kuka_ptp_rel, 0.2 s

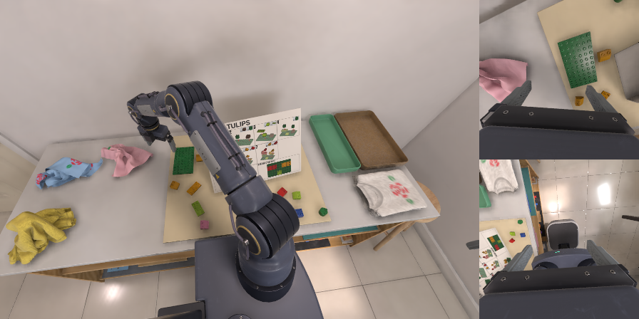R joints -32 28 22 77 -22 94 55, 375 32 485, 0 0 -100, 0 -100 0, 110. L joints 124 50 -7 53 20 62 -71, -282 673 138, 0 0 -100, 90 -43 0, 110. Torso joints 589. Base. Head 82 55. Camera -20 74 832, 8 57 -82, 99 -14 0

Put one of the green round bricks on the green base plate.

R: PTP_REL {A1 -0.02, A2 0.05, A3 0.00, A4 -0.05, A5 -0.01, A6 0.02, A7 0.01}
L: PTP_REL {A1 -0.81, A2 0.30, A3 -0.33, A4 -0.49, A5 0.03, A6 0.11, A7 1.71}
